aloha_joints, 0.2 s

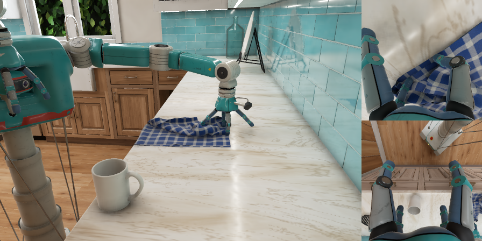R joints 106 28 -69 84 107 -97 -10, 418 0 233, 0 0 -100, 0 100 0, 126, tips 0 -73 123, 72 0 123, 0 72 123, -72 0 123. L joints 57 70 -57 45 -91 84 -50, 491 634 14, -1 0 -100, 82 -58 -1, 63, tips 0 39 123, 96 0 108, 0 -37 122, -97 0 108. Torso joints 477. Camera 1141 -23 401, -77 53 -36, 58 81 -3
[0.991, 1.226, -0.990, 0.784, -1.582, 1.464, -0.872, 0.50, 0.000, 0.039, 0.123, 0.096, 0.000, 0.108, 0.000, -0.037, 0.122, -0.097, 0.000, 0.108, 1.853, 0.482, -1.213, 1.459, 1.868, -1.698, -0.174, 1.00, 0.000, -0.073, 0.123, 0.072, 0.000, 0.123, 0.000, 0.072, 0.123, -0.072, 0.000, 0.123, 0.477]

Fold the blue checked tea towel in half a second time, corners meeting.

[0.985, 1.226, -0.990, 0.777, -1.580, 1.459, -0.908, 0.64, 0.000, 0.046, 0.123, 0.095, 0.000, 0.109, 0.000, -0.049, 0.123, -0.097, 0.000, 0.108, 1.854, 0.479, -1.213, 1.455, 1.867, -1.699, -0.176, 1.00, 0.000, -0.073, 0.123, 0.072, 0.000, 0.123, 0.000, 0.072, 0.123, -0.072, 0.000, 0.123, 0.477]
